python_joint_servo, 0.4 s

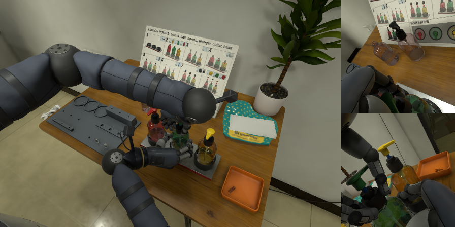R joints 14 -1 -55 100 -67 -109 153, 494 -79 82, 93 -12 -35, -13 -99 0, 53, tips 14 13 124, 23 80 126, 6 81 125, -10 42 56, -22 41 51. L joints 90 -7 -97 83 65 -109 133, 498 -79 141, 0 -1 -100, -70 -71 0, 21, tips 15 -28 124, 20 -65 126, 4 -63 125, -12 -57 122, -28 -60 109. Torso joints 623. Base. Camera 136 -197 604, 64 27 -72, 37 -93 -1
right.servo_j([0.243, -0.016, -0.964, 1.745, -1.171, -1.895, 2.671])
right.gripper.move(0.053)
right.move_thumb(0.014, 0.013, 0.124)
right.move_index(0.023, 0.080, 0.126)
right.move_middle(0.006, 0.081, 0.125)
right.move_ring(-0.010, 0.042, 0.056)
right.move_little(-0.022, 0.041, 0.051)
left.servo_j([1.575, -0.120, -1.690, 1.456, 1.128, -1.907, 2.319])
left.gripper.move(0.021)
left.move_thumb(0.015, -0.028, 0.124)
left.move_index(0.020, -0.065, 0.126)
left.move_middle(0.004, -0.063, 0.125)
left.move_ring(-0.012, -0.057, 0.122)
left.move_little(-0.028, -0.060, 0.109)
torso.move(0.623)
base.move(0.000, 0.000, 0.000)

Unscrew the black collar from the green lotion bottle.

right.servo_j([0.244, -0.016, -0.964, 1.749, -1.173, -1.895, 2.668])
right.gripper.move(0.038)
right.move_thumb(0.019, 0.056, 0.111)
right.move_index(0.022, 0.058, 0.121)
right.move_middle(0.006, 0.059, 0.119)
right.move_ring(-0.011, 0.042, 0.056)
right.move_little(-0.021, 0.041, 0.052)
left.servo_j([1.584, -0.125, -1.697, 1.453, 1.138, -1.905, 2.316])
left.gripper.move(0.028)
left.move_thumb(0.015, -0.024, 0.124)
left.move_index(0.021, -0.070, 0.126)
left.move_middle(0.004, -0.068, 0.125)
left.move_ring(-0.012, -0.062, 0.122)
left.move_little(-0.028, -0.064, 0.109)
